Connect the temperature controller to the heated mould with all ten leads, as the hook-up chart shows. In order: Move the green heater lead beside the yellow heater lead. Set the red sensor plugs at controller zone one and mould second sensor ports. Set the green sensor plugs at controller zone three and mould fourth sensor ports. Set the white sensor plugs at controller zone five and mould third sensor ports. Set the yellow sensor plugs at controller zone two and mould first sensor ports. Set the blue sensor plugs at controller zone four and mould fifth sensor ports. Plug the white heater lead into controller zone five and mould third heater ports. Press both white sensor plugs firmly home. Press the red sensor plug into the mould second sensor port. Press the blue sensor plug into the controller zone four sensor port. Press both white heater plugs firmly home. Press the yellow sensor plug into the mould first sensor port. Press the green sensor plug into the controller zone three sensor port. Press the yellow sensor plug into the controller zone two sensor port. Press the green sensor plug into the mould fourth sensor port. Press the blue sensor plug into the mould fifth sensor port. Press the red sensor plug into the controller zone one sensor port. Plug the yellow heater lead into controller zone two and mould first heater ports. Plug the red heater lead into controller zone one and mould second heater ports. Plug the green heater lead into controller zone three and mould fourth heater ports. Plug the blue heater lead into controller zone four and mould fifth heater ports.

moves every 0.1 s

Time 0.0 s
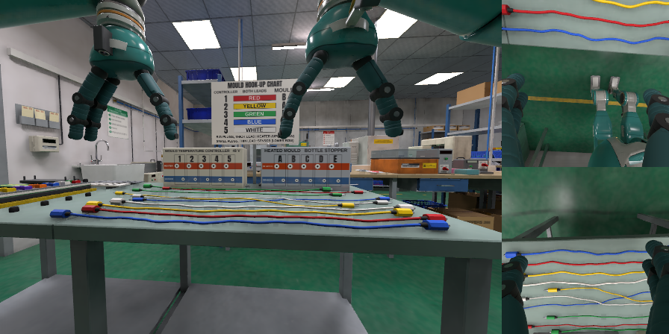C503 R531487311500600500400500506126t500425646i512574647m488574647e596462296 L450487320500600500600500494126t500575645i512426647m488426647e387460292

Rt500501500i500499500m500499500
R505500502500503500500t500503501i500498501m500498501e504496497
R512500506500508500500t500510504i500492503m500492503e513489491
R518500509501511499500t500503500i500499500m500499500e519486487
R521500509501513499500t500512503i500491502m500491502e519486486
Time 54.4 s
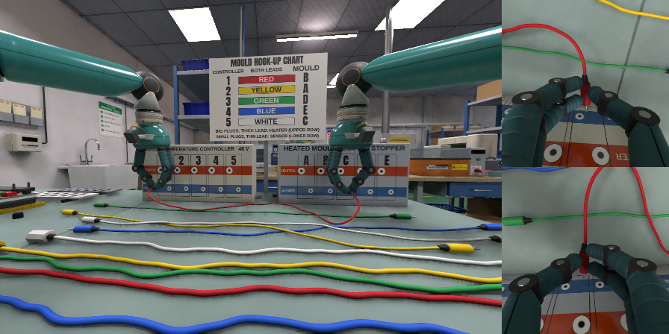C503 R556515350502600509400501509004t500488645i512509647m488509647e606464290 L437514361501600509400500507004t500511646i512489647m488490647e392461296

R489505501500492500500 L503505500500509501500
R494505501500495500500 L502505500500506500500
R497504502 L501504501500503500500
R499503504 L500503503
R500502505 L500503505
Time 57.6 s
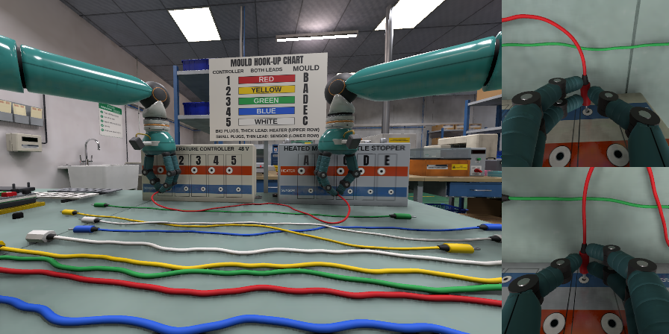C503 R553517356501600509400500503004t500488645i512509647m488509647e601466294 L439517366501600509402499520004t500511646i512489647m488490647e396463299

R501501501 L500501501
R500500502 L501500502500500500500
R500500503 L500500503
R500499503 L499500504
R500500502
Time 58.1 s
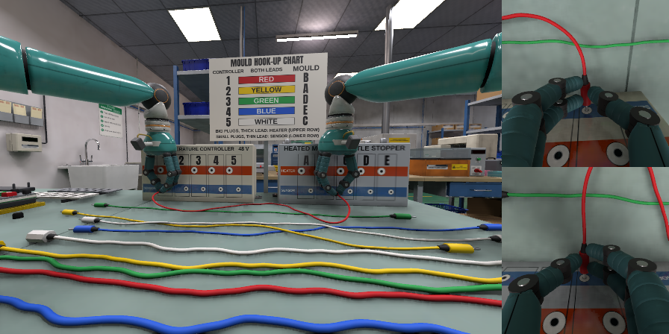C503 R553517357500600508400500503004t500488645i512509647m488509647e600466294 L439518367501600508402499520004t500511646i512489647m488490647e397463300

R500500501500501500500t500504499m500497499
hold
R500500501
hold
R500500502 L500500502
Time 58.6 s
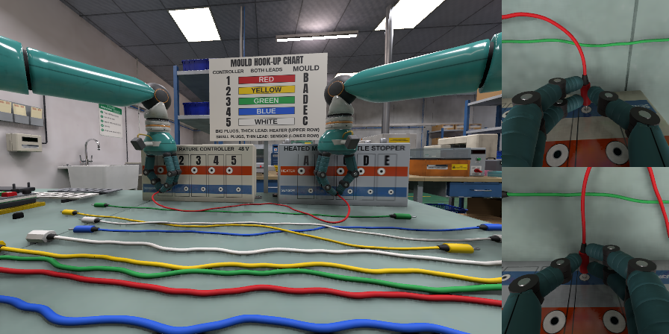C503 R553517357500600508400500504005t500487646i512508647m488509647e600466295 L438517368501600508402499520004t500511646i512489647m488491647e397463300

R501500504 L501500503
R501500504 L501500504
R501500504 L501500505
R501501505 L501500505
R501501505 L501500504
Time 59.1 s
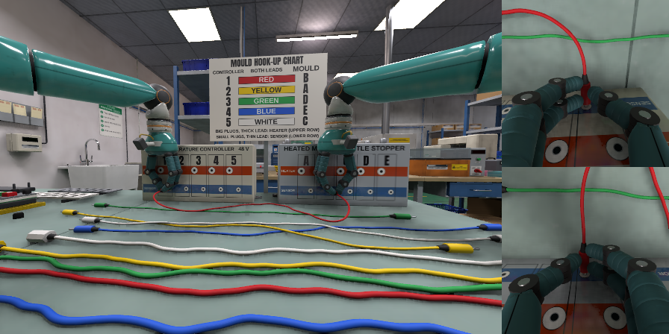C503 R554517359500600508400500504005t500487646i512508647m488509647e599466295 L439517369501600508402499520004t500511646i512489647m488491647e399464301

R501501505 L501500504
R501501506 L501501505
R501501506 L501501505e503496502
R500501505e498497501 L500501505m500502499
R500502503i500494497
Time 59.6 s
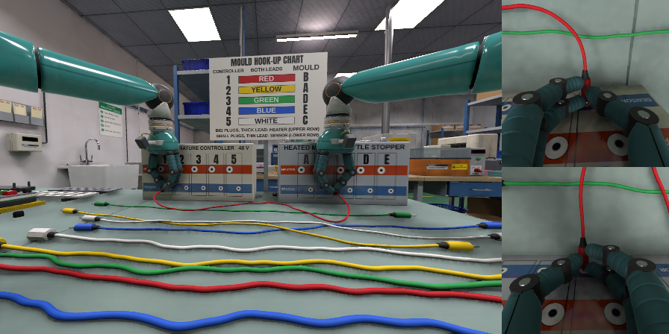C503 R554517360500600508400500504002t500489645i512508646m488508646e598465296 L439516370501600508402499520000t500509645i512490647m488493646e400462302

hold
Rt500503499i500495498 Lm500502499
Ri500496499 L500502501m500502500
Rt500502499i500497499
R500502500t500501500i500499500 Lt500501500i500501499m500499500
R500503499500499500500t500499500i500501500m500501500 L500503500t500507501i500496500m500493501
R500503499500497499500t500498500i500502500m500502500 L500503499500498500500t500511501i500492500m500490501
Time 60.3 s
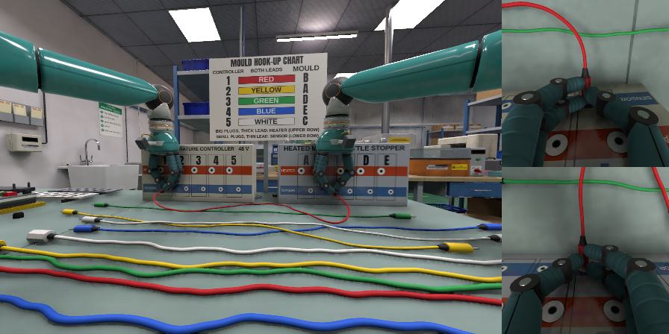C503 R554517360500600509400500504001t500489645i512507646m488507646e598465296 L439517371501600509402499520000t500508644i512491646m488493645e400462302

R500504498500496499500t500496500i500503500m500504500 L499504498500497500500t500511502i500492501m500490501
R500506496t500495500i500505500m500506500 L499505497t500508501i500492501
R500508495t500492501i500509501m500508501 L500506496t500503500i500497500
R500506497500499500500t500493501i500509501 L501504497t500501500i500499500m500499500
L500502499t500499500
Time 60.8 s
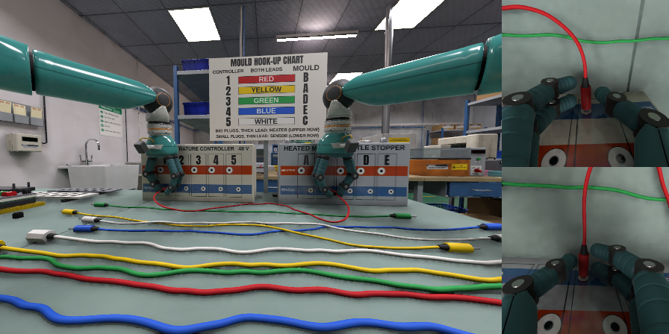C503 R553519359501600509400501500017t500481645i512515646m488514646e599466295 L439519369500600509402499518019t500519645i512482646m488483646e398463301

Rt500500501i500502500m500502500 L500500500
Rt500502500
Ri500499500m500501500
R500500498 L501499500500499499500
R501500497499501500500t500505500i500496500m500497500 L501498499t500496500i500504500m500504500
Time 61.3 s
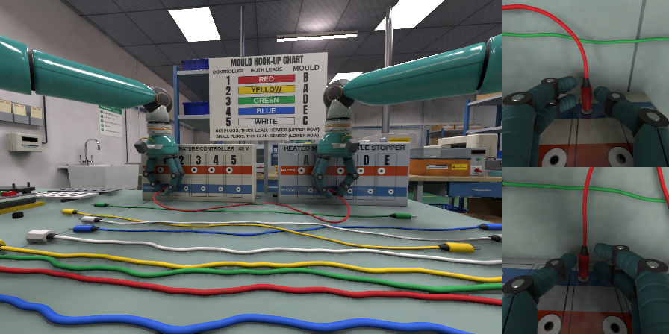C503 R554519358501600509400501499018t500482646i512517647m488516646e599466295 L439519369501600509401500517018t500518645i512483646m488483646e398463301

Rt500505500i500495500m500496500 Lt500495500i500505500m500505500
R500500500t500505500i500495500m500496500
Rt500506500i500495500m500496500 Lt500495500i500505500m500505500
Rt500501500i500495500m500496500 Lt500501500i500505500m500505500
Ri500498500m500498500 Lt500501500i500502500m500505500
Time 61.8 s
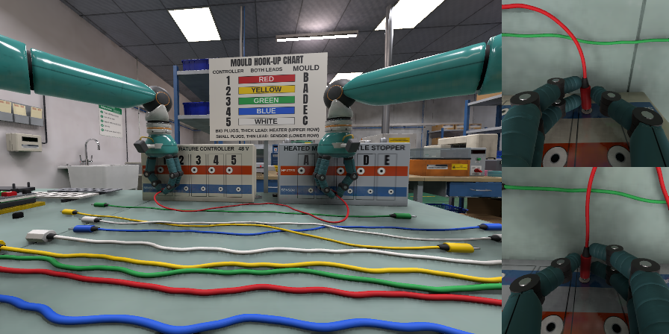C503 R554519358501600508400501500008t500486646i512511647m488512647e599466295 L439519369501600509401500517009t500515646i512488647m488489647e398463301

Rt500513494i500491496m500491496 Lt500493497i500504498m500504498
Rt500526486i500483491m500483492 Lt500479490i500512494m500512494
Rt500533479i500476487m500476487 Lt500469482i500521489m500520489
Ri500476487 Lt500468480i500523487m500523487
Lt500470481
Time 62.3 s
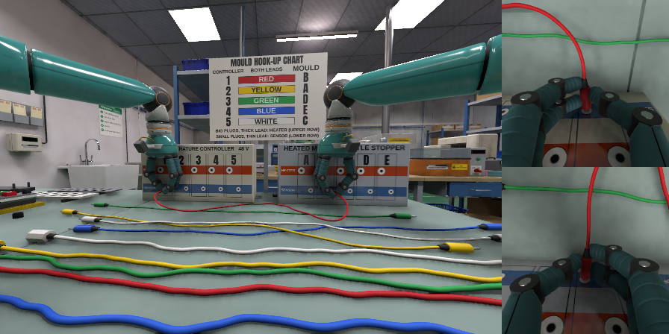C503 R554519358501600508400501500004t500490644i512510646m488511646e599466295 L439519369501600509401500517004t500511644i512490646m488490646e398463301

Rt500530481
Li500523488
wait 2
R499500501 L500500501
R500500502 L501500502
R500500503 L501500503
L500500504
R500500504 L500500505
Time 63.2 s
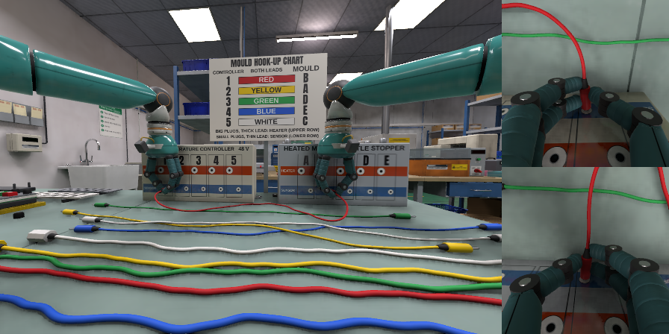C503 R554519359501600508400501500004t500490644i512510646m488511646e599466295 L439519369501600508401500517004t500511644i512490646m488490646e399463301

R500500505 L501500506
R500500506501500500500
hold
L501500505
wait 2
R500500504
R500500502 L501501503
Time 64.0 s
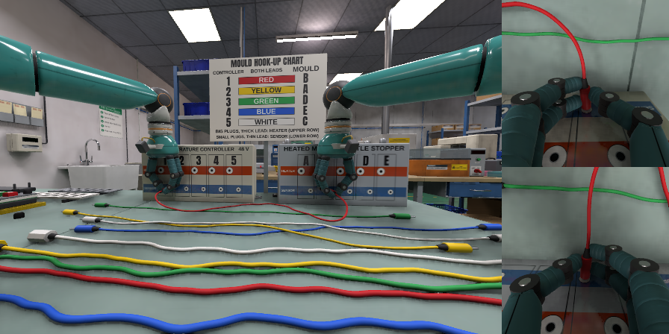C503 R554519359501600508400501500004t500490644i512510646m488511646e599466296 L439519369501600508401500517004t500511644i512490646m488490646e399463302

R500500501 L500501501
R500500500 L500500500
L500500500
R500500500
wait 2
Rt500526485i500480490m500480490 Lt500475486i500520490m500520490
Rt500520489i500485493m500485493 Lt500480490i500515493m500515493
Rt500515494i500489496m500489496 Lt500486494i500510496m500510496
